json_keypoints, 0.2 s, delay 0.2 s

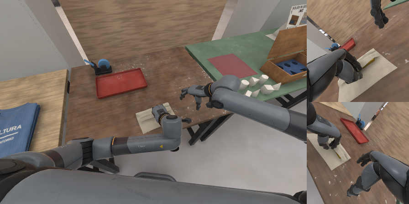R 520 -154 100, 0 0 -100, 66 76 0, 86, tips 17 -5 124, 28 97 124, 6 98 124, -13 41 67. L 454 2 33, 16 8 -98, -88 -44 -18, 6, tips 16 -36 124, 24 -58 125, 6 -58 125, -13 -40 67. Base. Head 6 54. Camera 123 7 634, 58 6 -81, 10 -100 0
{"right": {"points": [519.5, -153.8, 220.1, 484.9, -193.9, 100.1, 554.3, -113.9, 100.1], "thumb": [16.8, -4.6, 123.9], "index": [28.2, 97.4, 124.3], "middle": [5.6, 98.3, 124.4], "ring": [-13.1, 40.7, 66.8]}, "left": {"points": [434.6, -8.4, 151.0, 442.5, -3.9, 30.7, 465.0, 7.5, 35.3], "thumb": [16.4, -35.7, 123.8], "index": [24.5, -57.9, 125.1], "middle": [5.6, -57.8, 124.6], "ring": [-13.1, -40.0, 66.7]}, "base": [0.0, 0.0, 0.000], "head": [0.097, 0.950]}

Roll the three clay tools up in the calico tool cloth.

{"right": {"points": [519.4, -153.9, 220.1, 484.8, -194.1, 100.2, 554.4, -113.9, 100.1], "thumb": [17.0, -4.5, 123.9], "index": [28.5, 97.7, 125.0], "middle": [5.6, 97.9, 124.4], "ring": [-13.4, 40.4, 66.4]}, "left": {"points": [432.9, -10.1, 139.7, 440.3, -5.8, 19.3, 463.3, 5.9, 24.0], "thumb": [16.4, -35.0, 124.0], "index": [24.2, -58.2, 125.2], "middle": [5.6, -58.2, 124.7], "ring": [-13.2, -40.0, 66.9]}, "base": [0.0, 0.0, 0.001]}
